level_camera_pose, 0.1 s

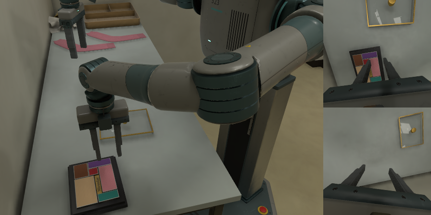R -322 451 1027, 1 100 0, -13 0 -99, 90. L -152 583 593, 0 100 0, 96 0 29, 48. Base. Camera 1465, 0 58 82, 100 0 0
R420613507501600500487500401090 L462646398500600500596500529048 B500500500

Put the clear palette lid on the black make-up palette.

L463643408500600500596500527048
